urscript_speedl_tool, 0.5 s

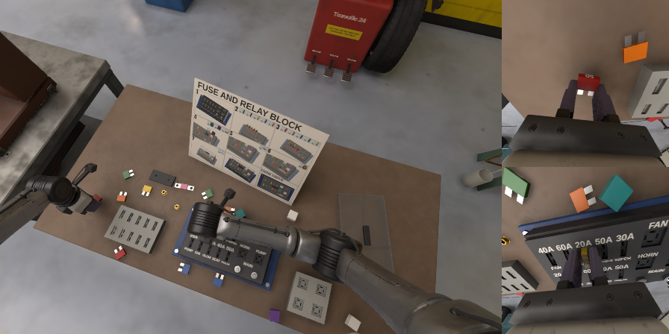R -108 748 87, 0 100 0, 95 0 -32, 17. L -535 785 175, 1 100 1, 84 0 -55, 28. Base. Head -11 69. Camera 1661, 0 93 36, 100 0 0

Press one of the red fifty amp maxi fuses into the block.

speedl(in_tool([0.000, 0.000, 0.000, 0.00, 0.00, 0.00]), a=5) # right
rq_move(204) # right
speedl(in_tool([0.048, 0.218, -0.082, -0.32, 0.42, 0.54]), a=5) # left
rq_move(255) # left
set_base([0.000, 0.000, 0.000])
set_head([0.00, 0.00])
